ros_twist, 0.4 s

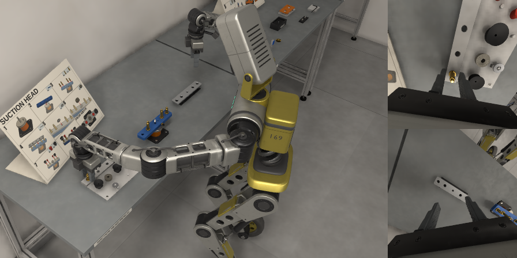R 340 -299 1051, 0 0 -100, -43 90 0, 60. L 583 324 880, 0 0 -100, -93 36 0, 30. Base. Camera 3 1228 2118, 15 -71 -69, -97 -25 5

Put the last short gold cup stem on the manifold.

right_twist: {linear: {x: 0.000, y: 0.000, z: 0.000}, angular: {x: 0.00, y: 0.00, z: 0.00}}
right_gripper: {position: 0.060}
left_twist: {linear: {x: 0.000, y: 0.000, z: -0.001}, angular: {x: 0.00, y: 0.00, z: 0.00}}
left_gripper: {position: 0.000}
cmd_vel: {linear: {x: 0.000, y: 0.000}, angular: {z: 0.000}}
